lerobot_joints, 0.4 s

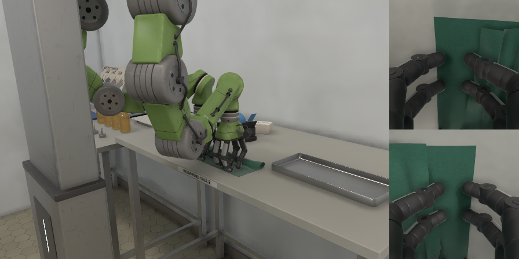R joints -23 -14 30 95 123 144 -34, 392 -66 898, 0 0 -100, -100 0 0, 18, tips 18 -17 147, 18 17 146, -18 17 146, -18 -17 146. L joints -22 -33 66 68 135 126 -23, 394 72 898, 0 0 -100, 100 0 0, 19, tips 18 18 146, 18 -18 147, -18 -18 146, -18 17 147. Torso joints 803. Base. Camera -350 -847 1321, 59 76 -27, 78 -62 -4
{"right_j1.pos": -22.9, "right_j2.pos": -14.0, "right_j3.pos": 29.6, "right_j4.pos": 95.3, "right_j5.pos": 123.0, "right_j6.pos": 144.2, "right_j7.pos": -34.1, "right_grip.pos": 14, "right_thumb_x.pos": 18.2, "right_thumb_y.pos": -17.3, "right_thumb_z.pos": 146.8, "right_index_x.pos": 18.4, "right_index_y.pos": 16.8, "right_index_z.pos": 146.4, "right_middle_x.pos": -18.4, "right_middle_y.pos": 17.2, "right_middle_z.pos": 146.2, "right_ring_x.pos": -18.4, "right_ring_y.pos": -17.1, "right_ring_z.pos": 146.2, "left_j1.pos": -21.8, "left_j2.pos": -32.6, "left_j3.pos": 65.6, "left_j4.pos": 68.1, "left_j5.pos": 135.4, "left_j6.pos": 126.2, "left_j7.pos": -22.8, "left_grip.pos": 15, "left_thumb_x.pos": 18.5, "left_thumb_y.pos": 17.8, "left_thumb_z.pos": 146.4, "left_index_x.pos": 18.4, "left_index_y.pos": -17.6, "left_index_z.pos": 146.5, "left_middle_x.pos": -18.4, "left_middle_y.pos": -17.5, "left_middle_z.pos": 146.4, "left_ring_x.pos": -18.4, "left_ring_y.pos": 17.3, "left_ring_z.pos": 146.7, "t1.pos": 803.4, "forward.pos": 0.0, "left.pos": 0.0, "turn_left.pos": 0.0}

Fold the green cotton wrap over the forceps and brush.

{"right_j1.pos": -22.9, "right_j2.pos": -13.7, "right_j3.pos": 29.0, "right_j4.pos": 95.3, "right_j5.pos": 123.7, "right_j6.pos": 143.3, "right_j7.pos": -33.4, "right_grip.pos": 15, "right_thumb_x.pos": 18.2, "right_thumb_y.pos": -17.5, "right_thumb_z.pos": 146.9, "right_index_x.pos": 18.4, "right_index_y.pos": 17.1, "right_index_z.pos": 146.5, "right_middle_x.pos": -18.4, "right_middle_y.pos": 17.6, "right_middle_z.pos": 146.3, "right_ring_x.pos": -18.4, "right_ring_y.pos": -17.5, "right_ring_z.pos": 146.3, "left_j1.pos": -21.9, "left_j2.pos": -32.5, "left_j3.pos": 65.0, "left_j4.pos": 68.2, "left_j5.pos": 135.8, "left_j6.pos": 125.6, "left_j7.pos": -22.3, "left_grip.pos": 16, "left_thumb_x.pos": 18.5, "left_thumb_y.pos": 17.9, "left_thumb_z.pos": 146.4, "left_index_x.pos": 18.4, "left_index_y.pos": -17.9, "left_index_z.pos": 146.6, "left_middle_x.pos": -18.4, "left_middle_y.pos": -17.9, "left_middle_z.pos": 146.5, "left_ring_x.pos": -18.4, "left_ring_y.pos": 17.7, "left_ring_z.pos": 146.8, "t1.pos": 803.4, "forward.pos": -0.2, "left.pos": -0.1, "turn_left.pos": 0.0}
